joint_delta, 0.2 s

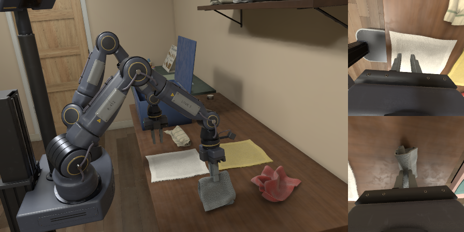R joints -28 55 -34 84 0 48 -5, 548 -174 101, 3 -13 -99, 19 -97 13, 12. L joints -21 32 -31 117 -7 33 91, 402 237 103, 0 0 -100, 100 0 0, 24. Torso joints 546. Base. Camera 231 -1137 711, 18 93 -33, 97 -21 -8

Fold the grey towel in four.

R453537473507497483542495 L501501500500500499500500 B500500500
